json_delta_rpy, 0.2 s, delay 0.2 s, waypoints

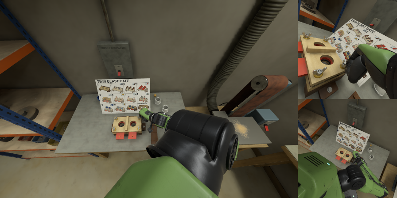R 381 -294 93, 33 5 -94, 94 -11 32, 0, tips 21 44 80, 16 56 127, 6 43 75, -10 40 66. Base. Head -49 52. Camera 98 -61 779, 41 -46 -78, -75 -66 0

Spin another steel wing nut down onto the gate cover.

{"arm": {"position": {"x": 4.1, "y": 13.8, "z": 0.6}, "rotation": {"roll": -0.8, "pitch": -1.6, "yaw": -1.2}, "thumb": {"thumb_x": 0.6, "thumb_y": 0.5, "thumb_z": 0.6}, "index": {"index_x": 1.5, "index_y": -10.2, "index_z": -2.5}, "middle": {"middle_x": 0.0, "middle_y": 0.0, "middle_z": -0.1}, "ring": {"ring_x": 0.0, "ring_y": 0.0, "ring_z": -0.1}}, "base": {"forward": -0.1, "left": 0.0, "turn_left": -0.1}}
